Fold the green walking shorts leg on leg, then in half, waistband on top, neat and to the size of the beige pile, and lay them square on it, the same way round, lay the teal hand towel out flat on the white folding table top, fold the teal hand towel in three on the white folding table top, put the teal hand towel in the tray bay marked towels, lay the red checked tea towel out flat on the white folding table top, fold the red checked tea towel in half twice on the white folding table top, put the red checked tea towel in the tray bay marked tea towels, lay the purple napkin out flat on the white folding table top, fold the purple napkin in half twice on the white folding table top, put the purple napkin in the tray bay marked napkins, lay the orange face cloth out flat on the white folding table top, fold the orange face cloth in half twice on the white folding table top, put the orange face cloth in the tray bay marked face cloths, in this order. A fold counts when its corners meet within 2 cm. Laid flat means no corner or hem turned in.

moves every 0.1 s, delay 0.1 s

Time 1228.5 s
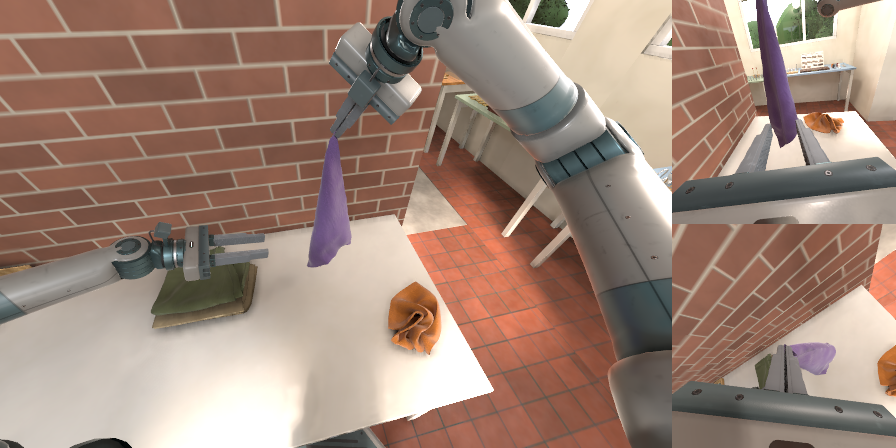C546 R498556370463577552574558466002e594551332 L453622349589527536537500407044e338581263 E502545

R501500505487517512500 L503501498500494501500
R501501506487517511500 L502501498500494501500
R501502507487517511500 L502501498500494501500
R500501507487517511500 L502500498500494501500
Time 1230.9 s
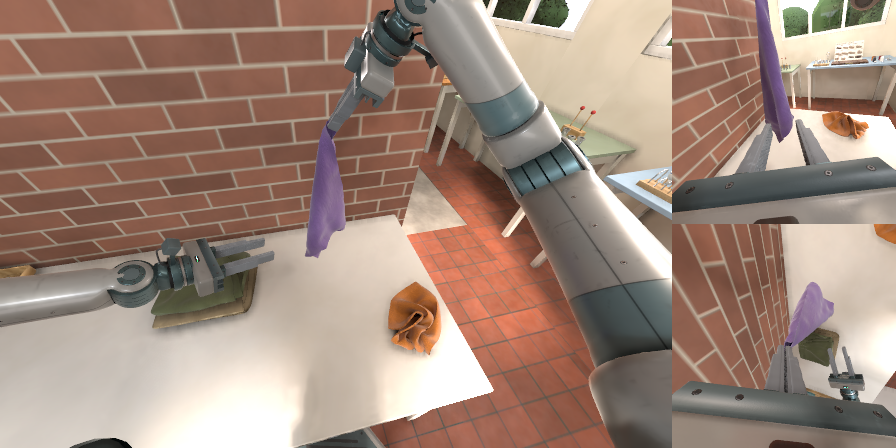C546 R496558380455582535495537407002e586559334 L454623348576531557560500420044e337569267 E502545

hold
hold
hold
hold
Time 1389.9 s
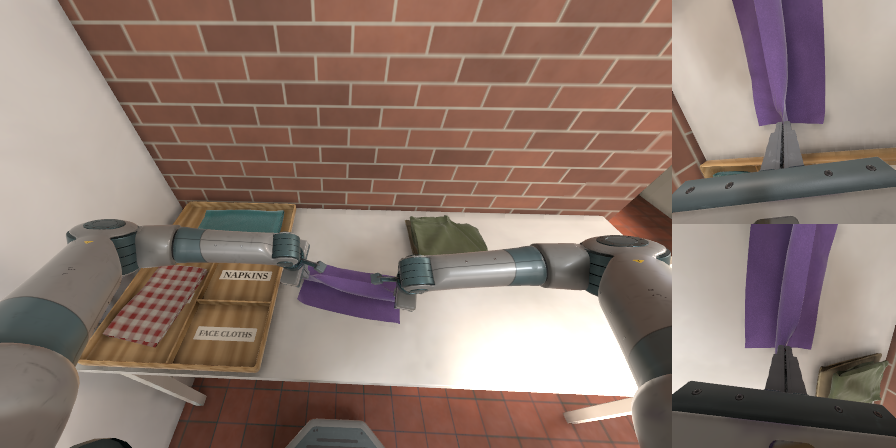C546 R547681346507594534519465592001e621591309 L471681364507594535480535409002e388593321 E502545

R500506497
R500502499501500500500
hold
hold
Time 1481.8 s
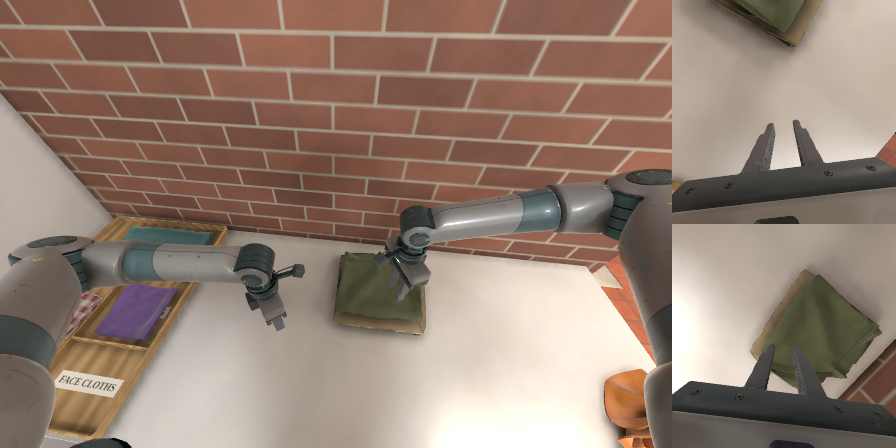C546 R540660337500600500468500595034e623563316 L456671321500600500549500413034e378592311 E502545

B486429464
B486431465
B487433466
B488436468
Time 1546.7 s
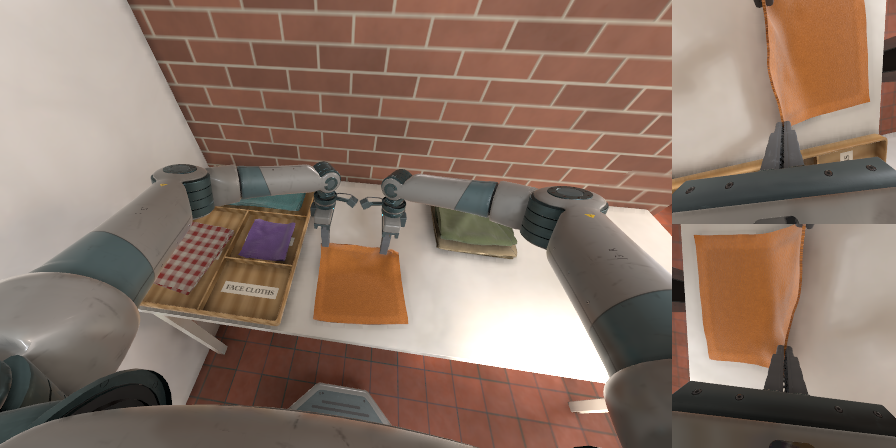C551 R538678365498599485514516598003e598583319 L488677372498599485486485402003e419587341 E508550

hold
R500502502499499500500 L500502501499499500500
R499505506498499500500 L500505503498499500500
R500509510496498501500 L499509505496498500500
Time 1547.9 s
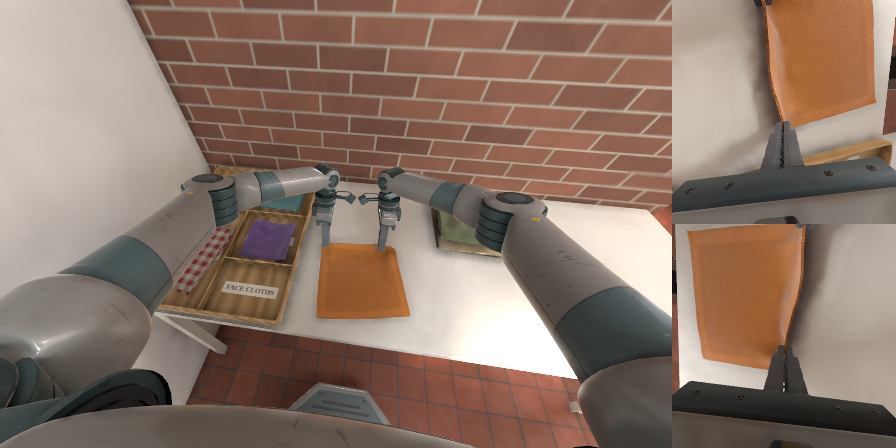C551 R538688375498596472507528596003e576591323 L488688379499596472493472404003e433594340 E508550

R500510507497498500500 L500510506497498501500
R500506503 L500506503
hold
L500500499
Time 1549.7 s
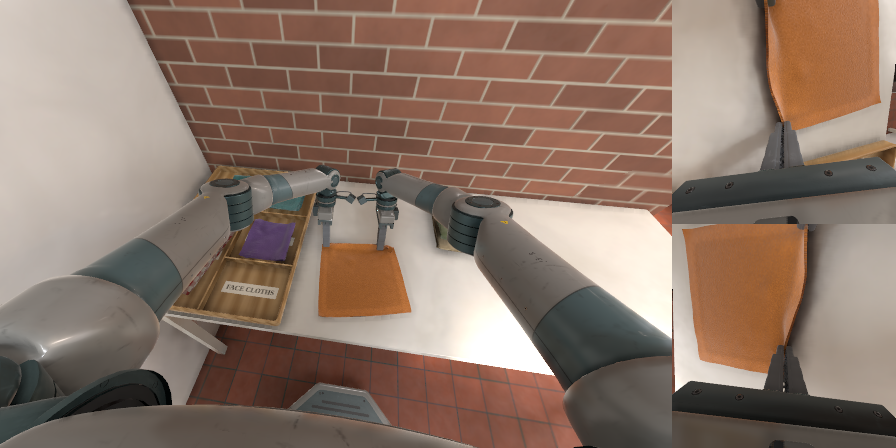C551 R538691377499595469505531595003e567593324 L488691380498595469495469405003e439595339 E508550

R500495506501500500516 L501495506500500500516
R500493508505500500500 L501493509505500500500
R501491508510500499500 L501491509510500500500
R502488508514500499500 L501489507514500499500
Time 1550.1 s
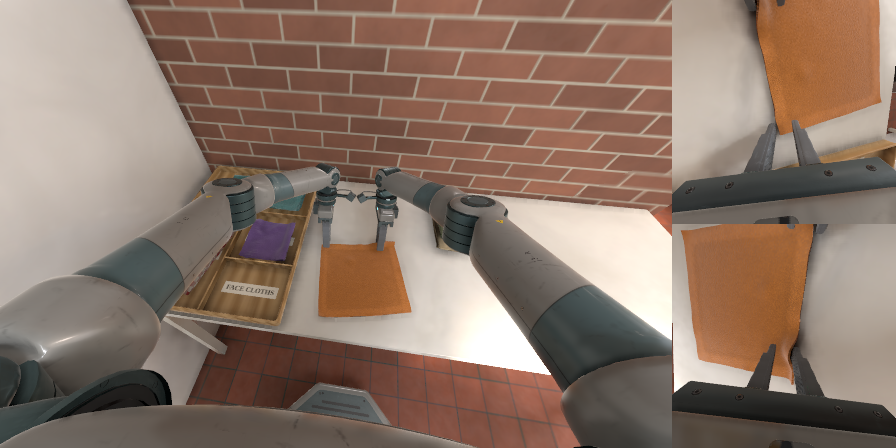C551 R538690379498595470505530595030e565593324 L489690382498595470495470405030e440595340 E508550

R501483504517500499500e552481498 L501483505517500499500e463486504
R500477501519500500500 L501478501519500498500e460483503
R500476497517500500500 L501476498518500498500e463482502
R499477494514500500500 L501478495514500498500e470486501
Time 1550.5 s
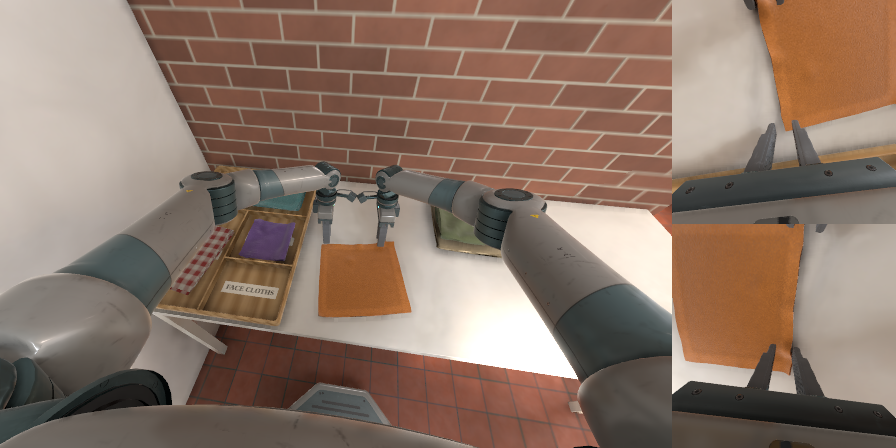C551 R539685382501599490505510599030e586585323 L489685385499599490495490401030e425589341 E508550

R499484494509500500500 L501484495509500499500
hold
hold
hold
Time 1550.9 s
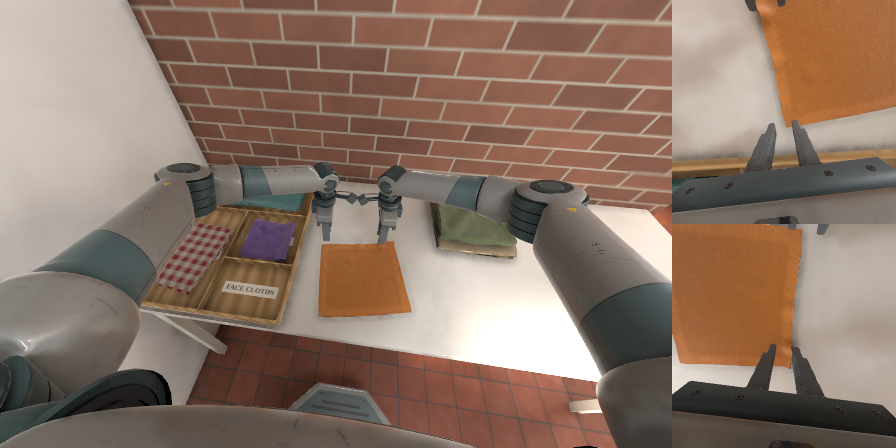C551 R538680381501600500505500600030e592582322 L489680384500600500495500400030e420587341 E508550

hold
hold
hold
hold
hold
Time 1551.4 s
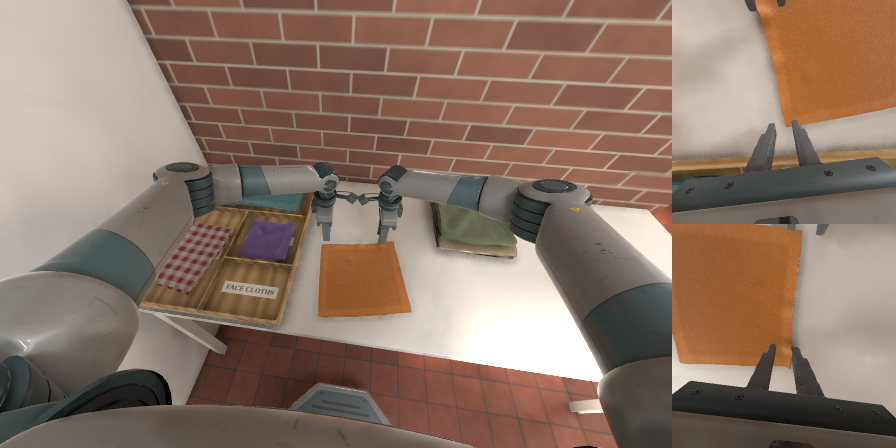C551 R538680380500600500505500600030e592581322 L489680384500600500495500400030e420586341 E508550

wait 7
R509504501498498500500 L499504496498497500504
R518509503496495500505 L497509493496495500500
R526514505495493501500 L496514491495493500500
R527515505495493501497 L496515491495493500500
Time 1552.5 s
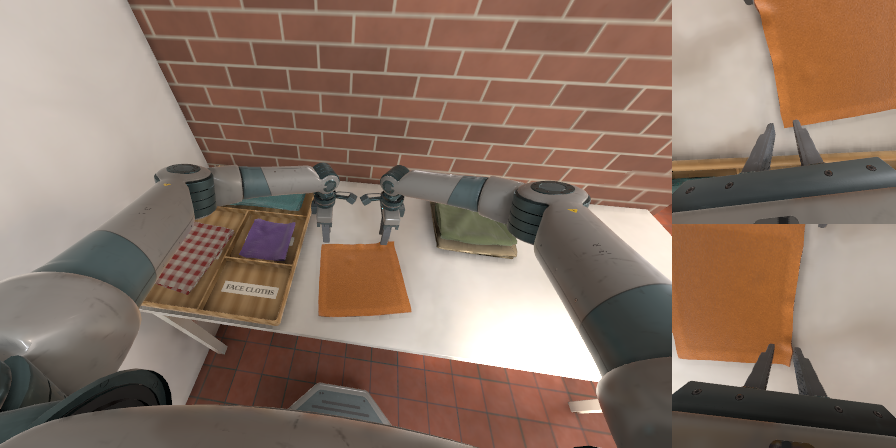C551 R542682382500600496501504600035e592583322 L489682383500600497499497400034e420588341 E508550

R521512503496495500500 L498511493496495500500
R512506500498497500500 L499505495
hold
L499499498500499500503
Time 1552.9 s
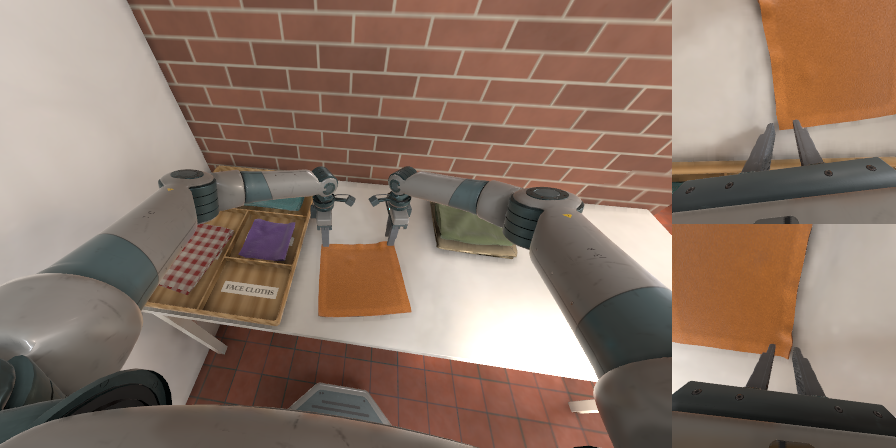C551 R547686382500600493497507600032e591585321 L488685381500600493503493400034e421590340 E508550

R501499499
L500499499500500500495
hold
hold
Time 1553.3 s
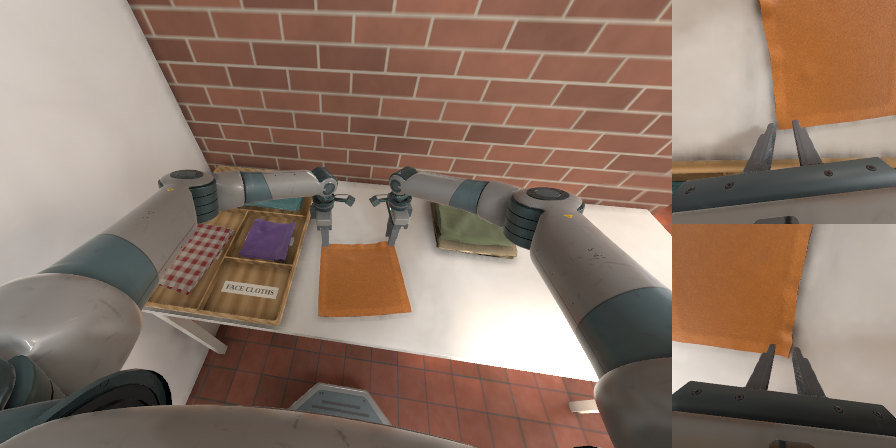C551 R548686382500600493497507600032e592585321 L488685381500600493503493400032e421590340 E508550

hold
hold
hold
R500499499
R500499500
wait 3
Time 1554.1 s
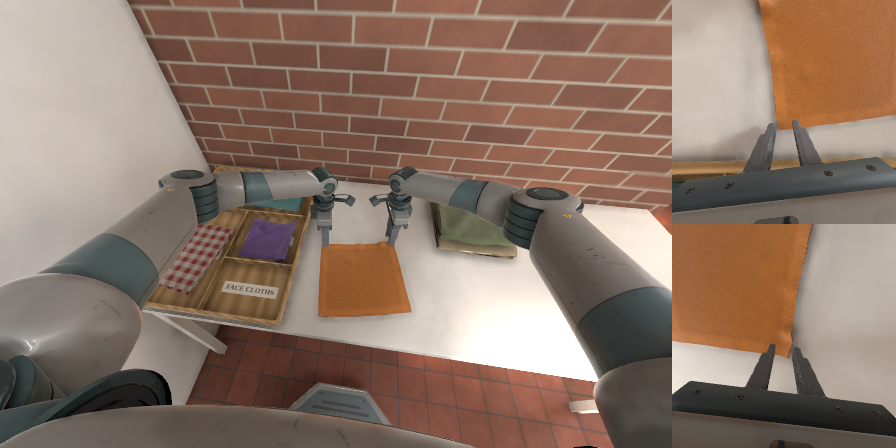C551 R548686383500600493497507600032e591585321 L488685381500600493503493400032e421590340 E508550

R500508499 L499507499501500500500
R501516499501500500500 L498516498
R501524499 L498524498502500500500
R501526500502500500500 L499526499
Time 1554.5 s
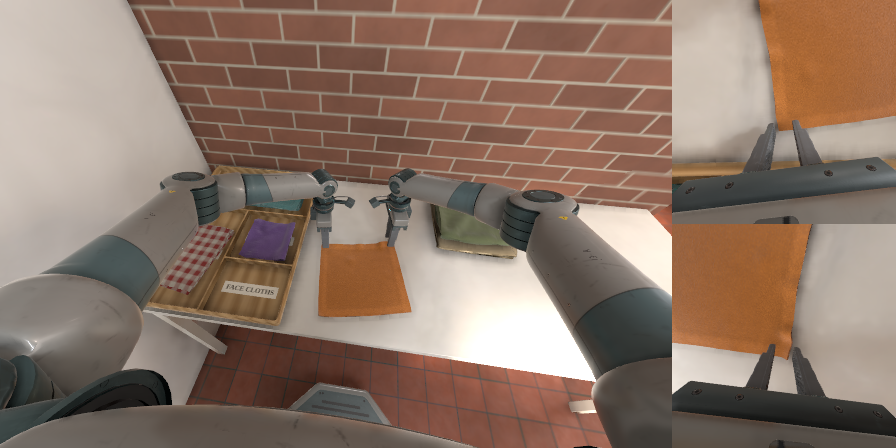C551 R548689383500600493497507600032e590587321 L488688381500600493503493400032e421591340 E508550

R500522500 L499522499
R501517499 L500517498
hold
hold
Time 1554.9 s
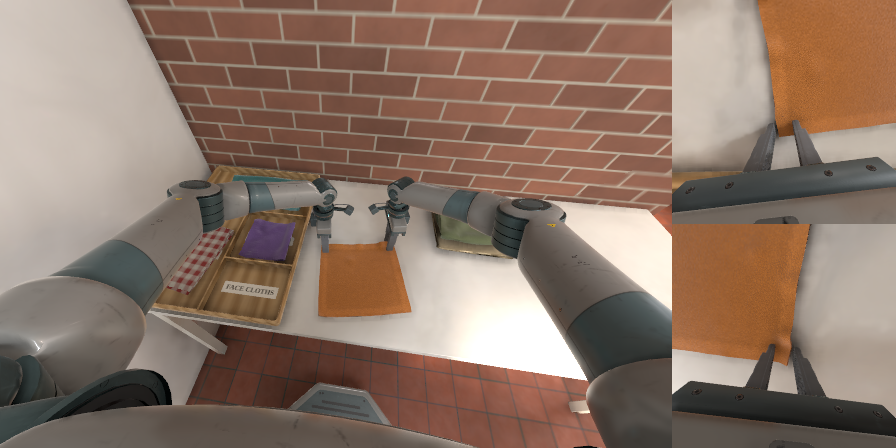C551 R548695384500600494497506600032e588592320 L488695381500600495503495400032e423596338 E508550

hold
hold
R500505498500500500496 L500504498500500500496
L500503497
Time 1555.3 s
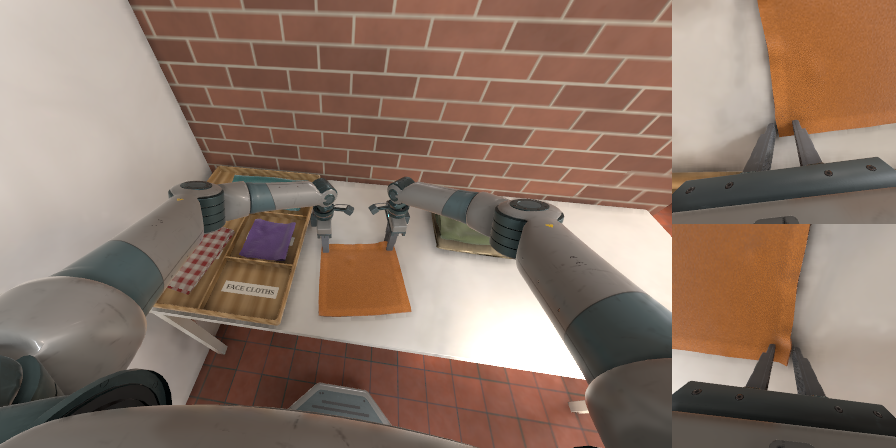C551 R548695384500600494497506600029e587592321 L488695381500600495503495400028e423596339 E508550

hold
hold
R500505498501500500495 L501504498500500500496
R500504498
L501504498
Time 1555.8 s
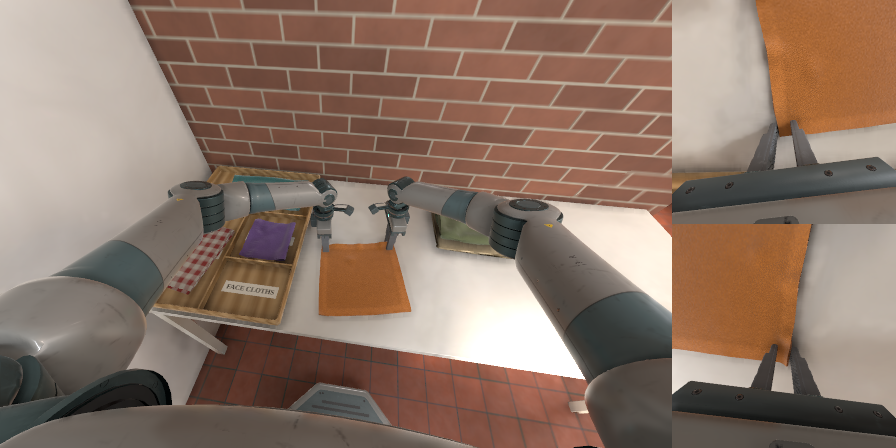C551 R548695384500600494497506600024e587592321 L488695381501600495503495400025e423596339 E508550

hold
R500504498501500500495 L501503497500500500494
R500505497
L501504497
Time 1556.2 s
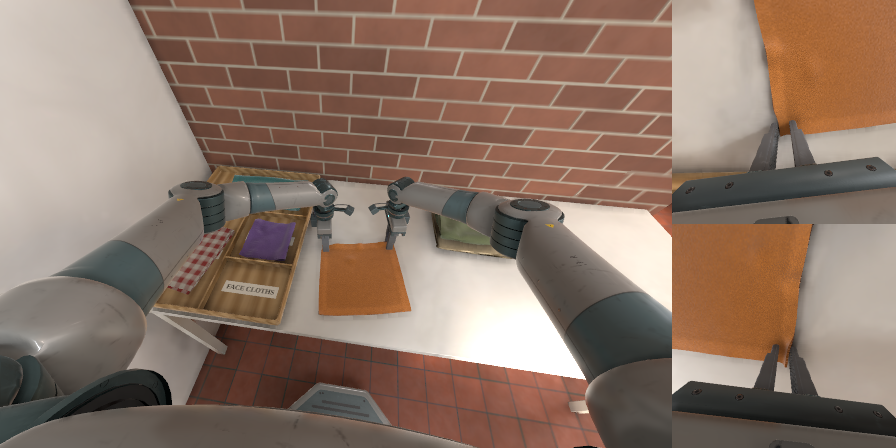C551 R548695384500600494497506600019e588592321 L488695381500600494503494400021e423596339 E508550

hold
R501505498500500500495 L501504497500500500493
R501504498 L500503496
hold
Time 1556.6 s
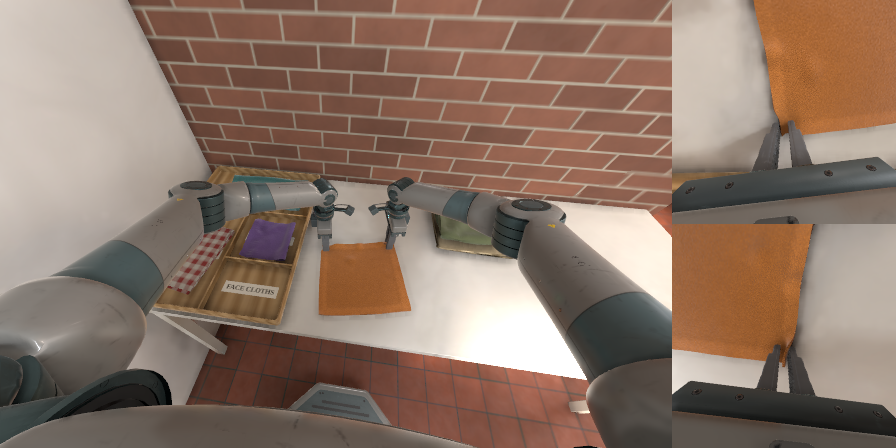C551 R548695383500600494497506600015e588592321 L488695381500600495503495400016e423596339 E508550

hold
R501504498501500500495 L500503497500500500494
R501504497 L500503496
R501503497501500500496 L500503496500500500496
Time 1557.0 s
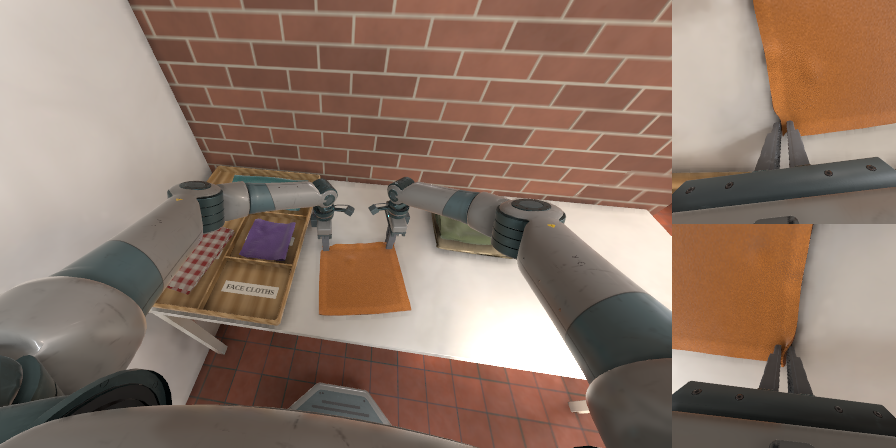C551 R548695383500600494497506600011e588592321 L488695381501600495503495400012e423596339 E508550

L499502496
R500502496 L499501496
R501502495
L500501496
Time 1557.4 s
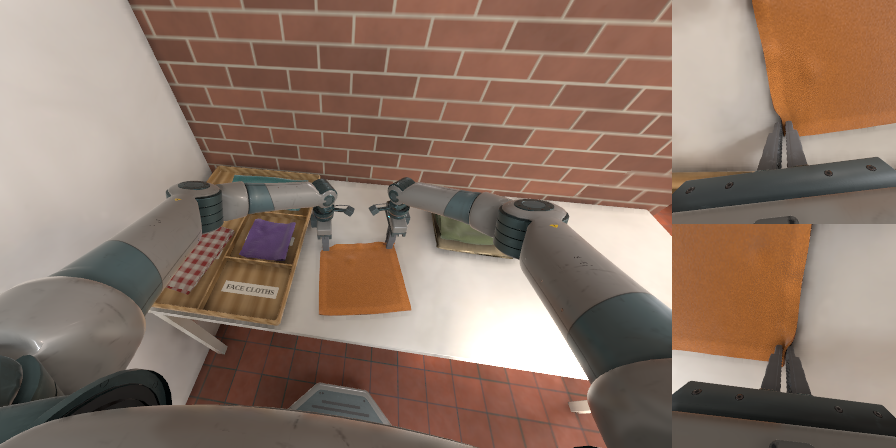C551 R548695383500600495497505600008e589591320 L488694380501600495503495400008e422596338 E508550

L500501497
hold
L500501498
hold
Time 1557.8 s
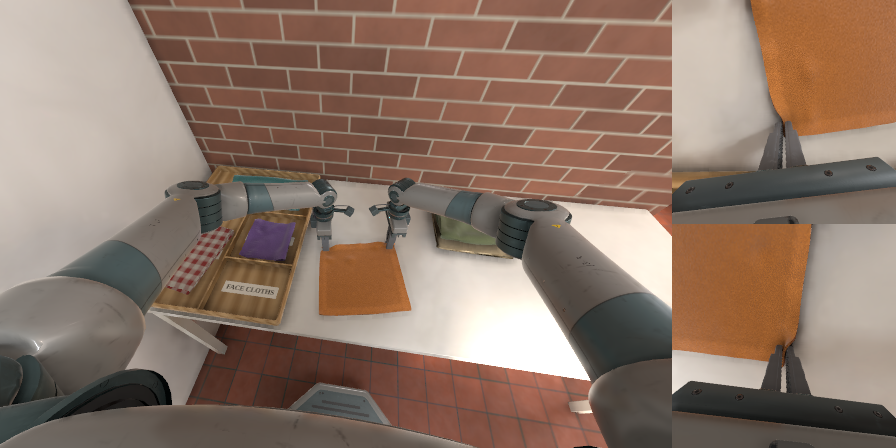C551 R548695382500600495497505600008e590591320 L488694379501600495503495400006e422596338 E508550

hold
L500501498500500501495
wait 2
L500501499500500500500
hold
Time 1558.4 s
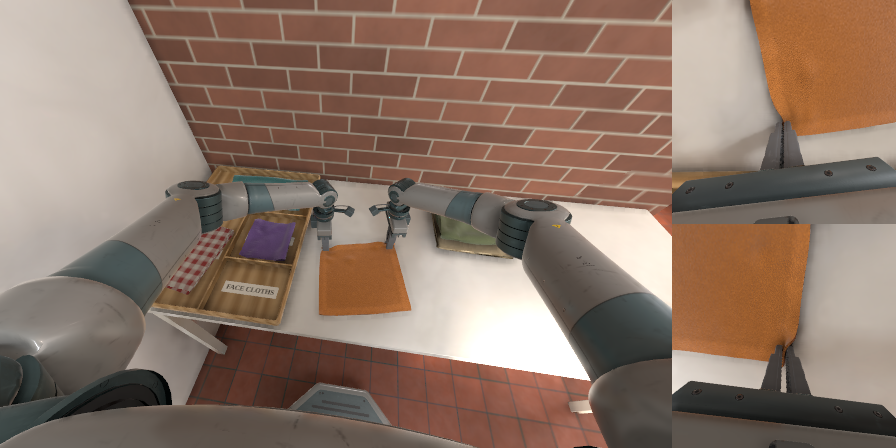C551 R548695382500600495497505600008e590591320 L488694379500600495504495400003e422595338 E508550

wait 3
R501500497e496498502 L500499499501500500500
R501497497501500499500 L501497499
R501493497 L501493499502500500500
R501489497502500500500 L500489498502500500500
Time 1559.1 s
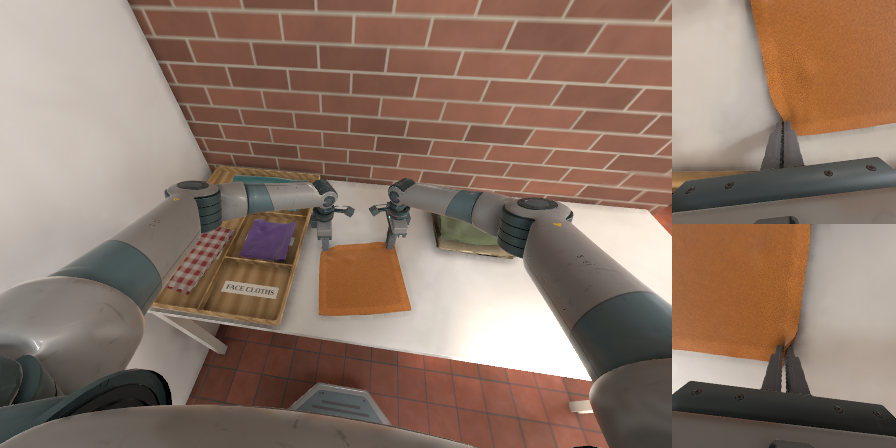C551 R548694382500600495497505600007e590590320 L488694379500600495504495400003e422595338 E508550

R500485495503500500500 L499484496503500500500e493489503
R500482493503500500495 L499481493503500500500
R499482492503500500500 L501481492503500500500
R499484493 L501484492
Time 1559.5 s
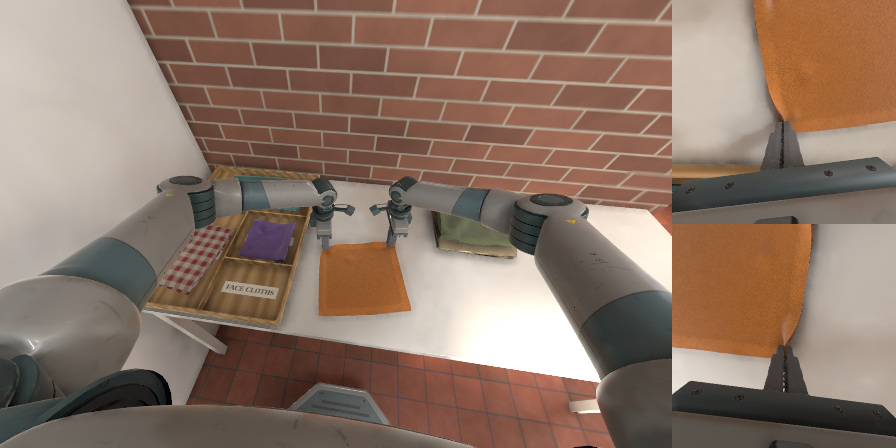C551 R548690380500600499497501600003e595587319 L488689378500600499504499400003e418592339 E508550

L501489496
R499494497 L501494498501500500500
hold
R500498499501500500500
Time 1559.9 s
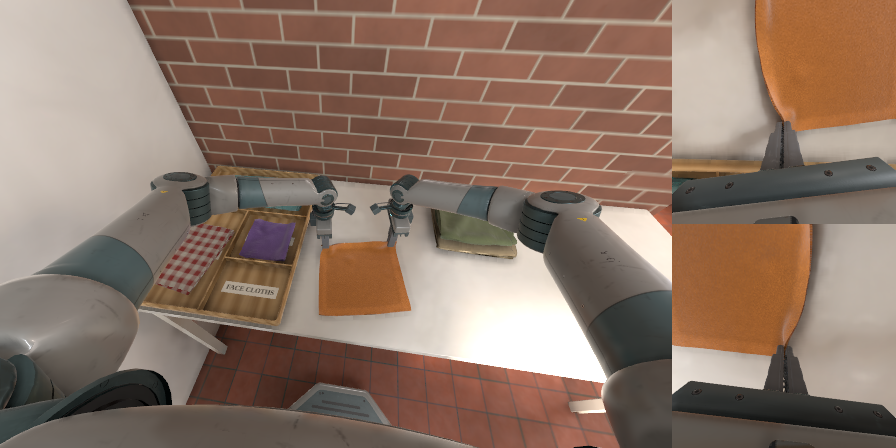C551 R548687379500600499497501600003e597585319 L488687377500600500504500400003e417591339 E508550

L500499498
hold
hold
hold
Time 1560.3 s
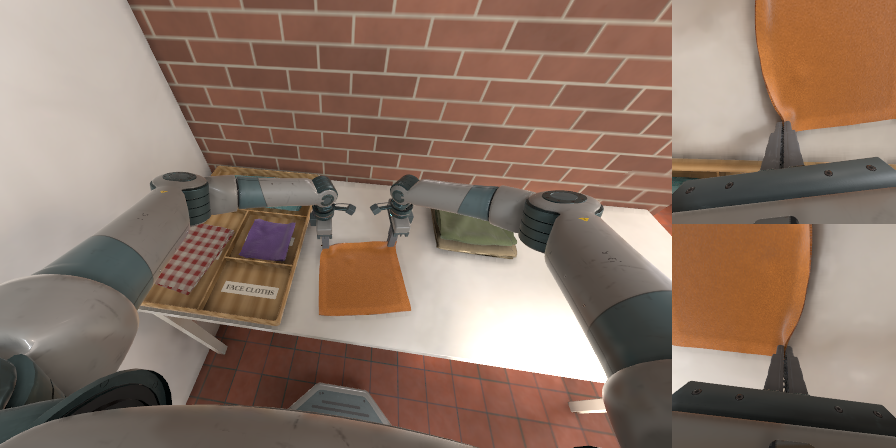C551 R548687379500600500497500600003e598585319 L488687377500600500504500400003e417591339 E508550

R501493495501500500500 L500493495501500500500
R501486491502500500500 L500486491502500500500
R501477484504500500500 L500478485504500500500
R500472478505500501500 L500473480505500500500
R501470474506500501500 L500471476506500501500
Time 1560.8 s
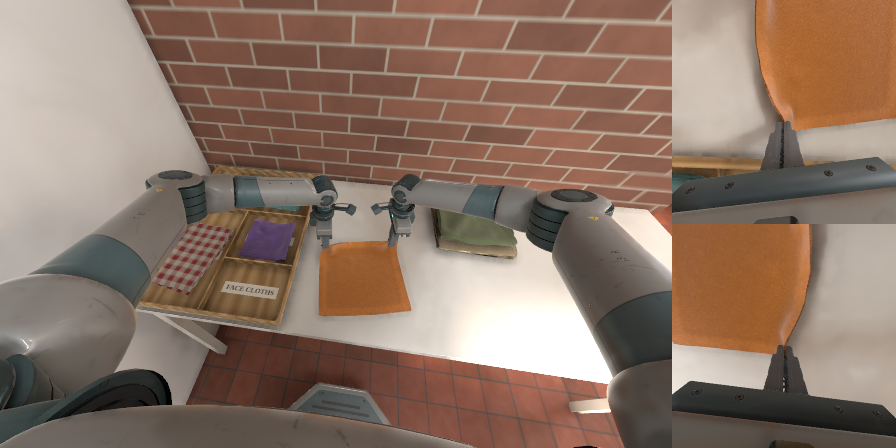C551 R548684377500600502497498600003e601583318 L488684375500600502504502400003e415589339 E508550

R501471472506500501500 L500471472506500501500
R501472470506500500500e528482489 L500472469506500501500
R501474467507500500500 L500474466507500500500
R500478464507500500500 L500478463507501500500
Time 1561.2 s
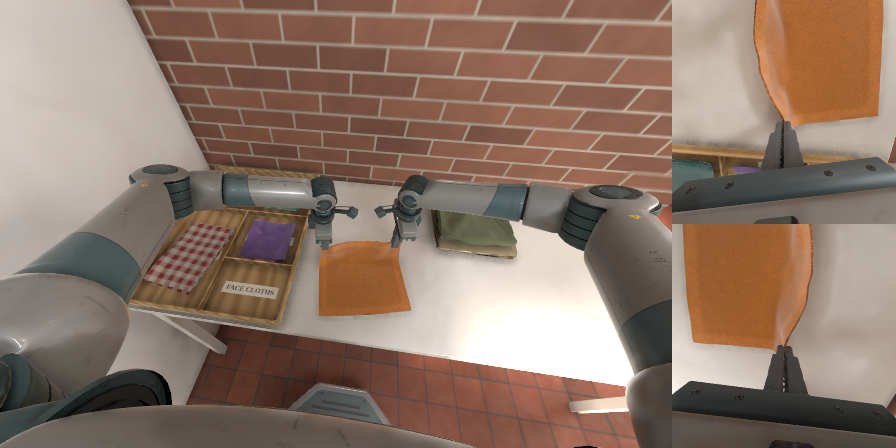C551 R548675369500600509497491600003e611578314 L488675367500600509504509400003e409585339 E508550

R500484462507500500500 L501482460508500500500e493496499
R502489460508500501500 L501487458508500501500
R503493461508500501500 L501492459508500501500
R504499463508500501500 L501499462508500500500
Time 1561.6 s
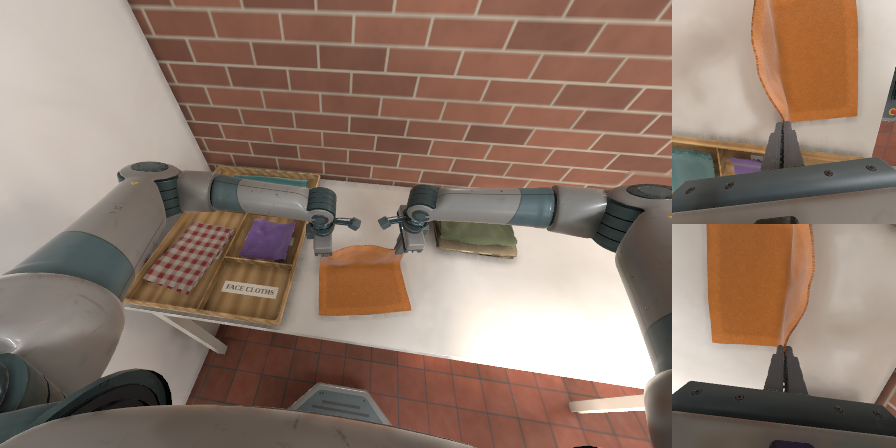C551 R549669358500599517497483598003e620574310 L489669355500599517504517402003e406584339 E508550

R502506466508500500500 L500506465508500500500
R500515468508500500500 L500514468508500500500
R499522470508500500500 L500520469508500500500
R499524472507500500500 L500523471508500501500
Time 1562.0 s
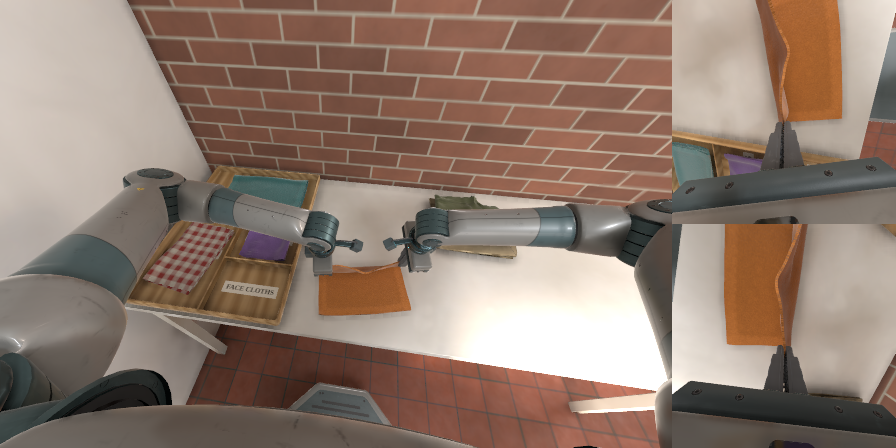C551 R550670348499597526497474597003e626577304 L489670345499597525504525403003e406588338 E508550

R500522474507500501500 L501523473507500500500
R500520476506500501500 L500521476506500500500
R500519478506500500500 L500520478506500500500
R500516482505499500500 L500517481505500500500
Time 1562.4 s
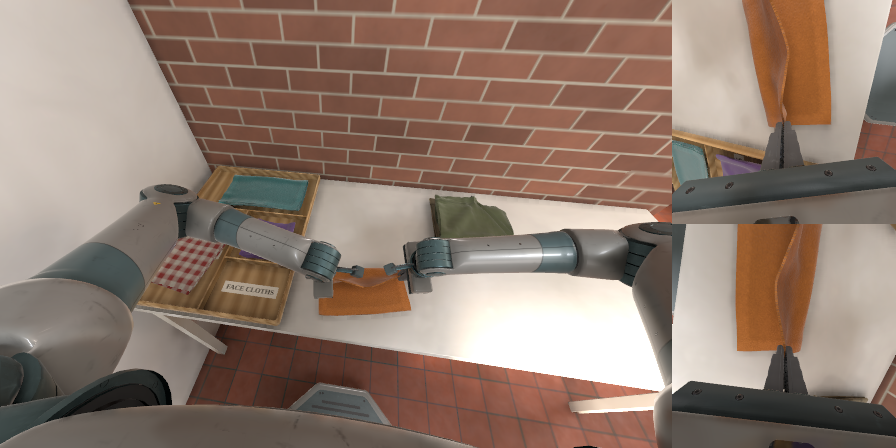C551 R550678340499595533497467594003e628585299 L489677336499594533503533406003e409596335 E508550

R501512487504500500500 L500513485504500500500
R501507492503500500500 L500508490
hold
L500501497
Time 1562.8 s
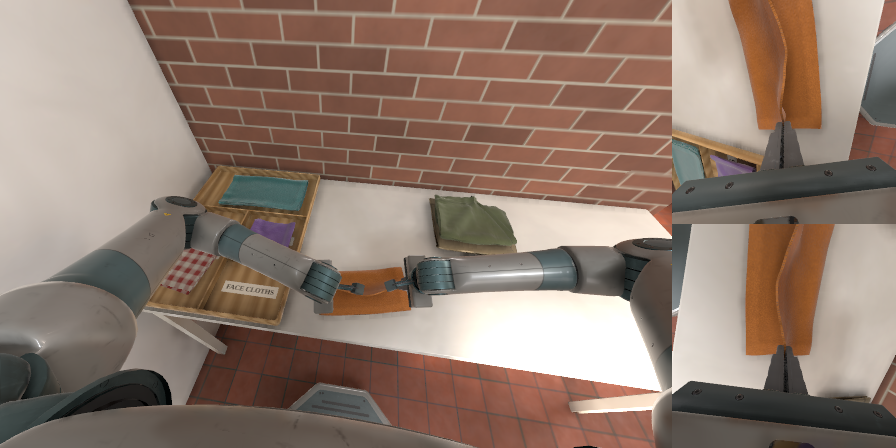C551 R550682335499593537497463593003e629591296 L489682331499593537503537407003e411602333 E508550

hold
R499500499
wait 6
R500501497501500500500 L499501496501500500500
R501502494502500500500 L498502492502500500500e503502499
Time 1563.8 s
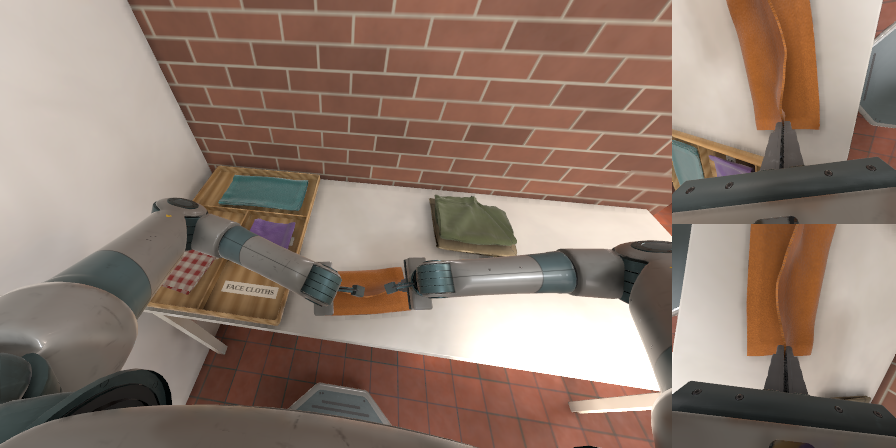C551 R550683335499593538497462593003e629591296 L489682331499593537503537407003e411603333 E508550

R502504490503500500500 L498505487503500500500
R503504488504500500500 L498506483504500500500
R502506486504500500500e504507492 L498507482504500500500
R502506485504500500500 L499507482504500500500
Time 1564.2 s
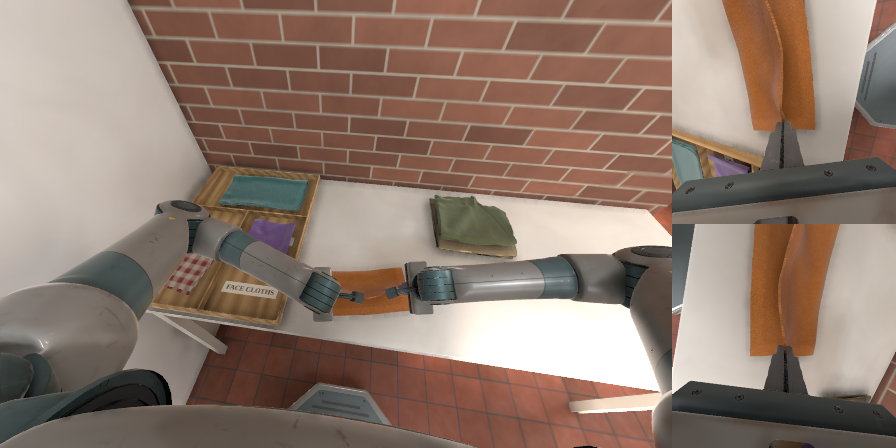C551 R551685332499592540497460592003e630593293 L488684327499592540503540408003e413606331 E508550

R501507485 L499508483504500500500
R501507485503500500500 L500508484
R501508486 L500508486503500500500
R501508488503500500500 L500508488503500501500
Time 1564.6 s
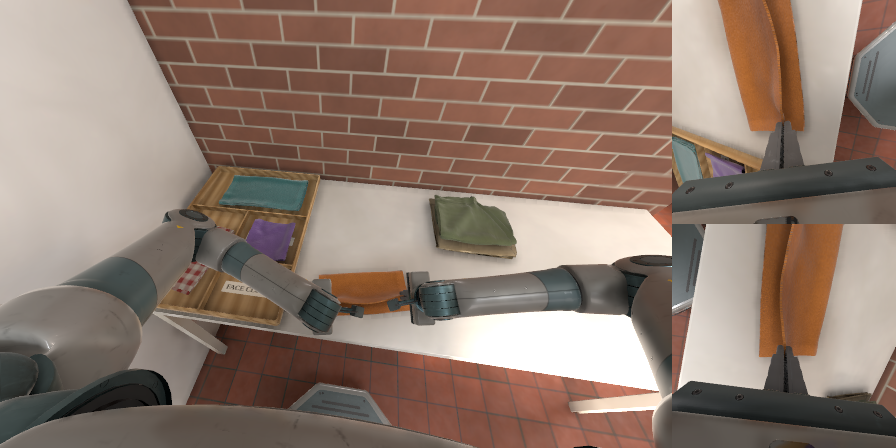C551 R551687329499590543497457590003e631596291 L488686323499590543503543410003e414609329 E508550

R500507490 L501506491
R500506492502500500500 L500506493
L499504496501500500500
L499502497
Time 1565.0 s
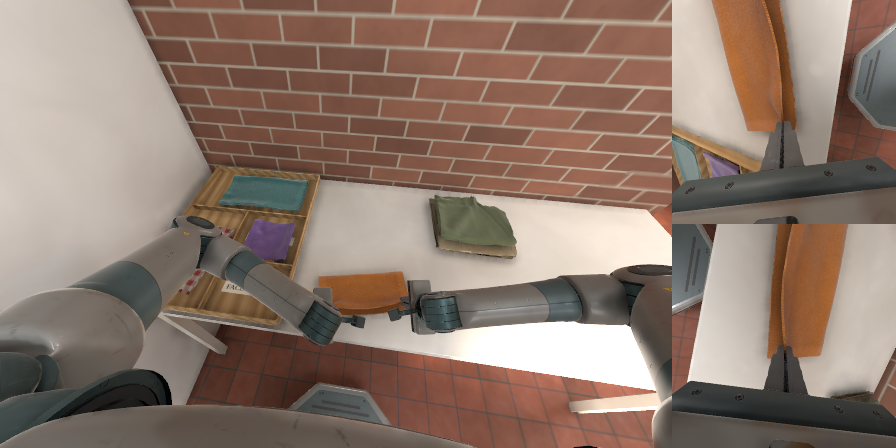C551 R551689325499589545497455589003e631599289 L489689320498589545503545411003e416613328 E508550

hold
hold
hold
R501502499 L499502499
R502504498 L499504498
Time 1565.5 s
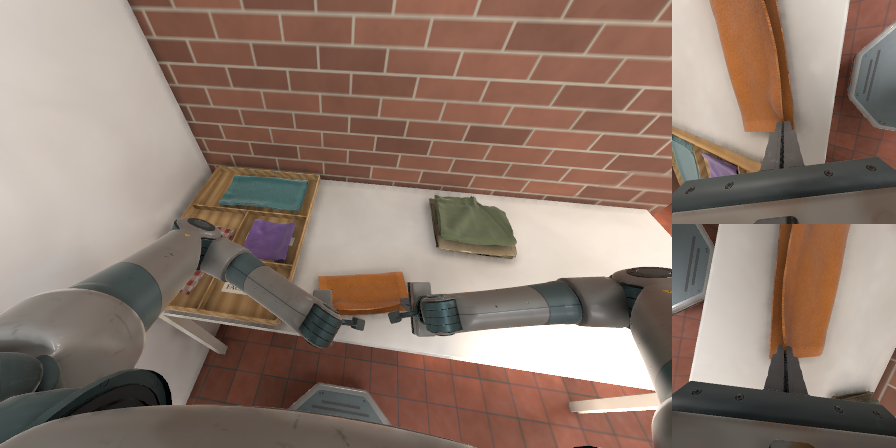C551 R552690325499589545497455589003e631599288 L489690319498589545503545411003e416613327 E508550

R502504498 L498505498
hold
hold
hold
